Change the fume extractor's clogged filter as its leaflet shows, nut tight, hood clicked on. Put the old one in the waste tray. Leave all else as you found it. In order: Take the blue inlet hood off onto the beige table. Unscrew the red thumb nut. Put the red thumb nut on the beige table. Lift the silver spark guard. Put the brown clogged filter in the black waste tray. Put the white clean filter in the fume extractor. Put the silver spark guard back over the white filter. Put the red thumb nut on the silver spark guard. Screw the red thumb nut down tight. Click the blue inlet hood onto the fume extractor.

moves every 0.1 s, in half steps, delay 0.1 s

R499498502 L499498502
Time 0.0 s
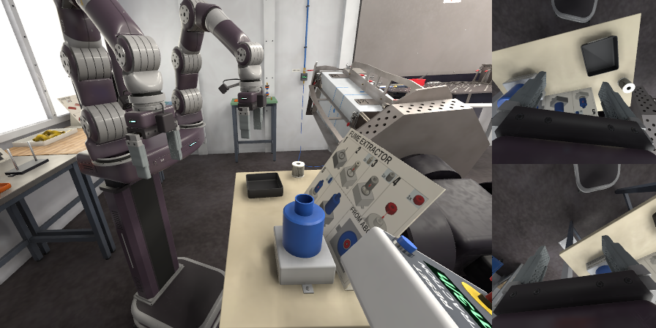C524 R450554370500600500539500592094e406458407 L503555434500600500540500592094e459465477

R499494502 L499494502
R499482502e500484500 L499482502e500484500
R499468502e500468500 L499468502e500468500
R497456503e499460502 L499456502e500460500
R497448503e495458503 L497448503e497458503
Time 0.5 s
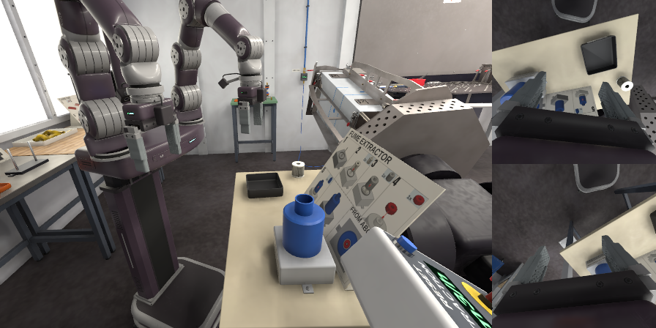C524 R450548370500600500539500592094e405453407 L503548434500600500540500592094e459459477

R499450502e497458503 L497452503e497458503
R499458502e500460500 L497460503e500460500
R499460502e500460500 L499460502e500460500
R499460502e500460500 L499460502e500460500
R499460502e500460500 L499460502e500460500
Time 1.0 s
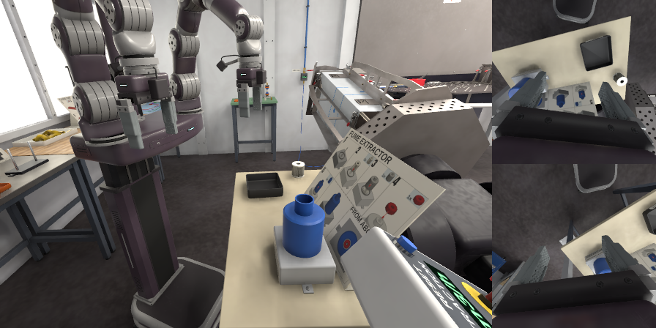C524 R450535370500600500539500592094e405441408 L503536434500600500540500592094e459448477

R497460503e500460500 L499458502e500460500
R497460503e500460500 L499458502e500460500
R500464503e503460497 L499464502e501462498
R500476503e507464495 L499476502e504466495
R499488502
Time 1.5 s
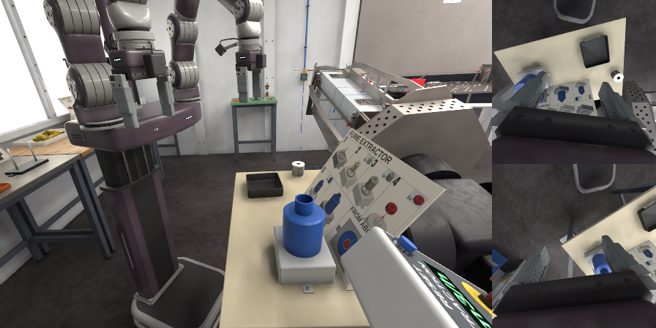C524 R450526370500600500539500592094e406430407 L503527434500600500540500592094e459437477

hold
R499498502
hold
hold
L497498503 B501499500
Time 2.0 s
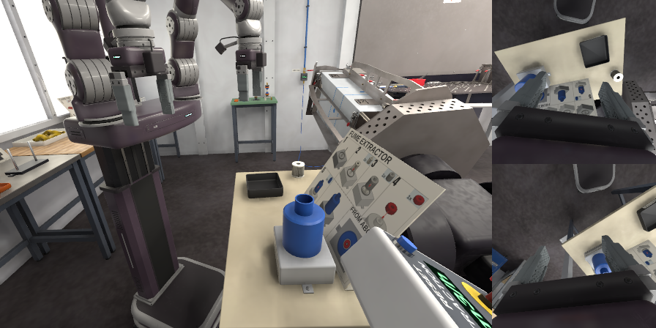C524 R450526370500600500539500592094e406430407 L503527434500600500540500592094e459437477

B506493502
B514483506
B523473510
B531465512
B536459514
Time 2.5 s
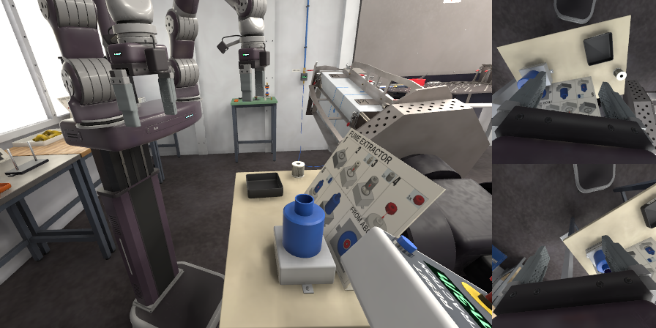C524 R457525358501600499536501593094e412430393 L507526424501600500538500593094e463437464

B538456515
B538457515
B534461514
B528468511
B521476508
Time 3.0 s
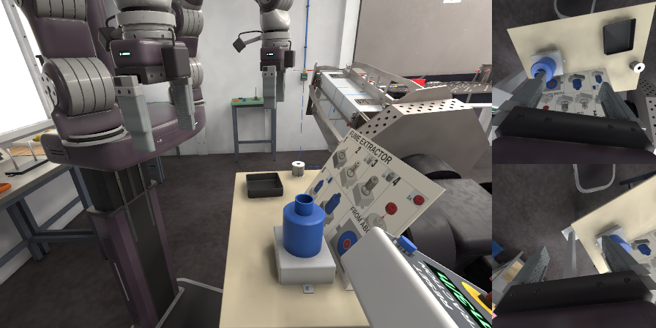C524 R472526333500600500532500595094e423430370 L519527401500600501533499594094e471437444

B512486505
hold
hold
hold
hold
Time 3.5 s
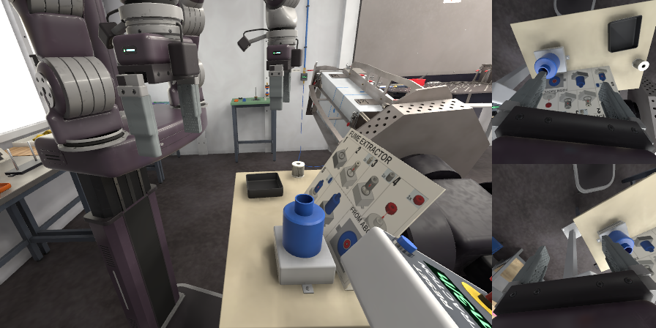C524 R474526329500600499530500595094e426430362 L521526398501600500532500595094e474436437

hold
hold
hold
hold
hold
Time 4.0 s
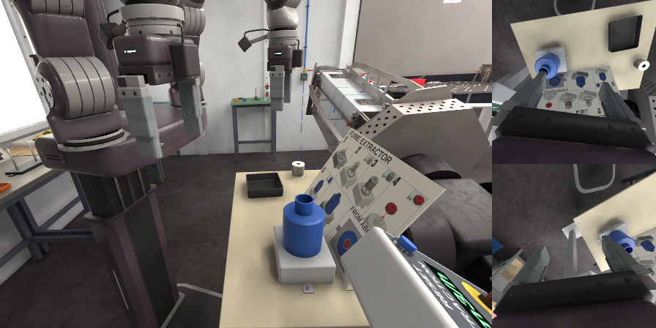C524 R475526329500600500531500595094e427430362 L521527397500600500532500595094e474437436

R506506511500498500500 L504506514
R521516516500496500494 L513518525500498500500
R540528527500494500500 L524532539500494500500
R555540537500492500495 L533542553500492500500
R563546544500490500500 L540550564500492500500
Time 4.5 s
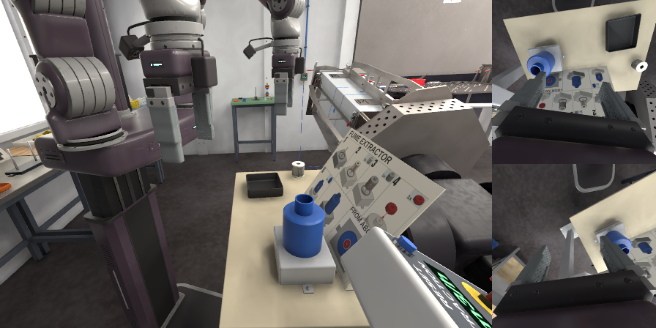C524 R483532334500600500526501597083e435432359 L526533406500600500528500596094e478438437

R567548548501490498495 L542552568500492500500
R569550549501490498500 L540554570500492500500
R567550548500490497495 L540554570501492498500
R566550546500490497500 L540554570501492498500
R566550546501490498497 L539552568500492497500
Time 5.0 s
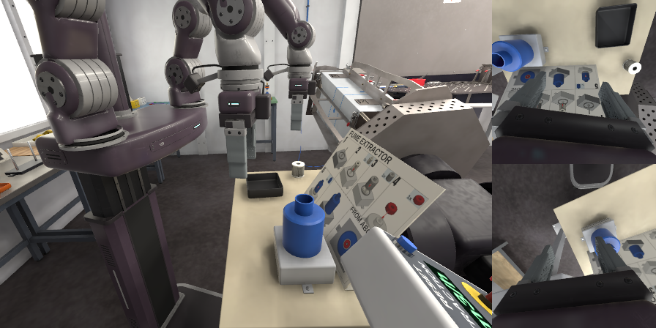C524 R502546347499600499517501599073e455440359 L538549424499600499521501598094e491445442

R567550548503488497500 L539554568500492497500
R567550548501488496500 L540554567501492498500
R567550548500490497500 L537548561501492498500
R568550546501490498500 L534542556503494497500
R562546541501490498500 L523530541501496498500
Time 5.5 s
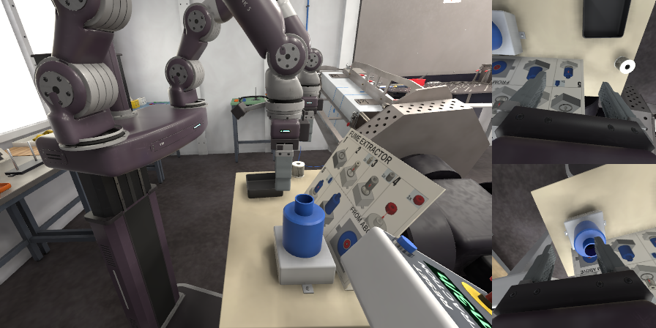C524 R522561360499600500507501600070e474453364 L550563441500600499514501599094e504454449

R554540536500492497500 L512518523501498498500
R536528526501494496500 L502506510
R518516513503496497500 L499498502
R506506505501498498500
hold
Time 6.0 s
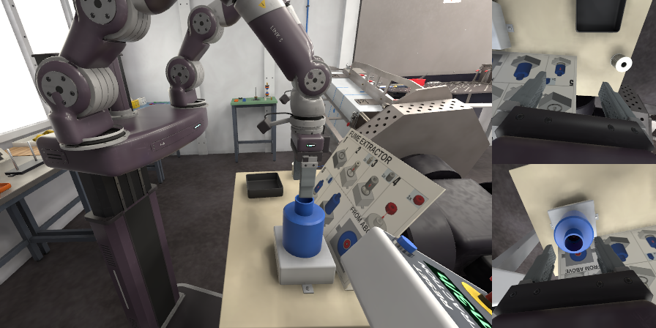C524 R531568366500600500502500600070e482461367 L551566444500600500513500599094e506456450

hold
hold
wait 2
R495496496 L496496499
L494496498
hold
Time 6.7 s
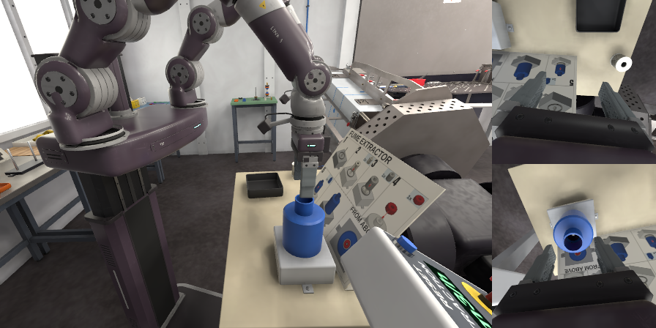C524 R531568366500600500501500600070e481461367 L551566444500600500513500599094e505456450

hold
hold
R503514500
R507530498
R504544498
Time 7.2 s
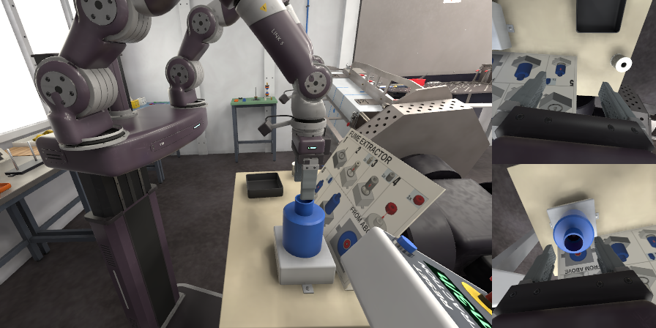C524 R532570366500600500501500600070e482462367 L551565444500600500513500599094e505456450

R501550498
R498546499
R496532499
R496516499
hold
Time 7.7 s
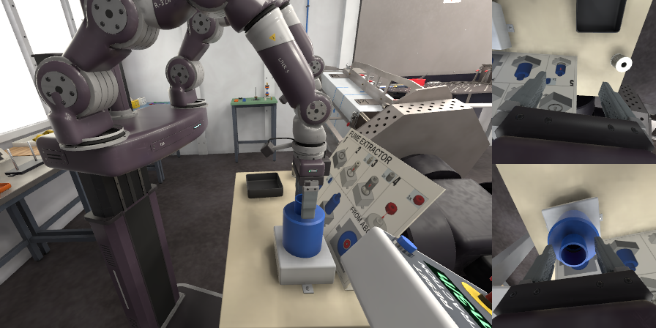C524 R532582366500600500501500600070e487471366 L551566444500600500513500599094e505456450

hold
R497498500500500500460
R497498500500500500460
R498498499500500500460
R497498500500500500460
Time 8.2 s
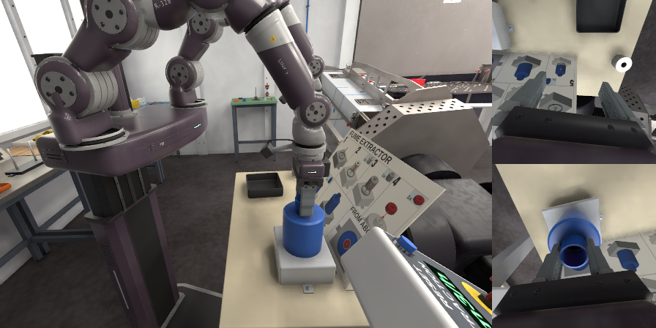C524 R532582366500600500501500600043e487471366 L551565444500600500513500599094e505456450

R497498500500500500490
R497498500500500500490
R497498500500500500490
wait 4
R497490500
R497478500
R497466500
R497452500
R498428499
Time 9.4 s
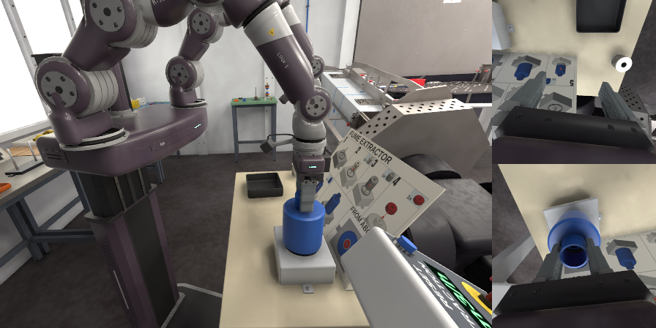C524 R532577366500600500501500600043e485466367 L551566444500600500513500599094e505456450

R500408500
R497408503500504500500
R499418510500508500500
R503440537500518500500
R503464566500528500500
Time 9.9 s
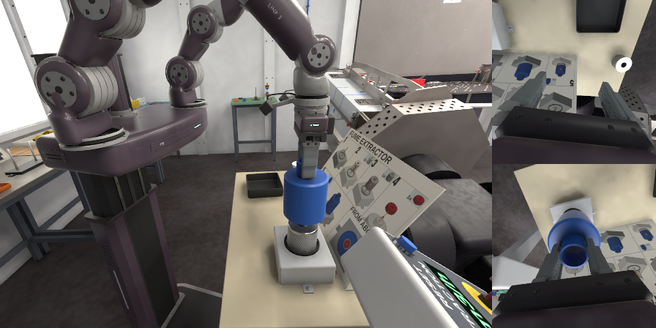C524 R532556367500600500504500600043e477456367 L551565444500600500513500599094e505456450

R502486584500532500500
R496506590500534500500
R483526586500534500500
R470542577501534498500
R459554565501536498500
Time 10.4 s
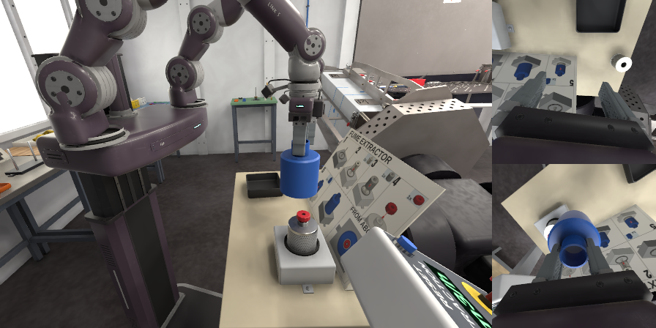C524 R532555389500600499534501594043e477456379 L551566444500600500513500599094e505456450

R453562554503536500500
R455570546503534500500
R460576537500534500500 L498498499
R468584528500536500500
R474588520501534498500
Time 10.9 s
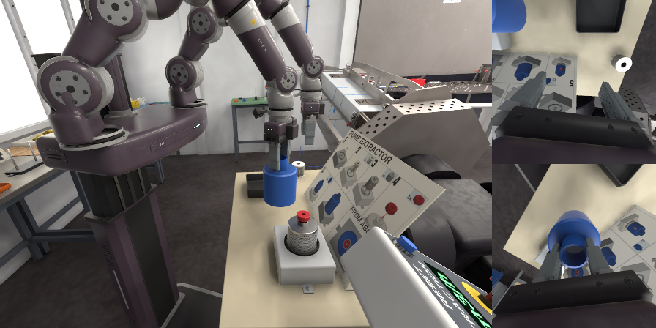C524 R521573404500600499564501577043e478463389 L551565444500600500513500599094e505456450

R481586513501532498500
R488576505501528498500
R493558499501518498500
R496538499
R497516497500502500500
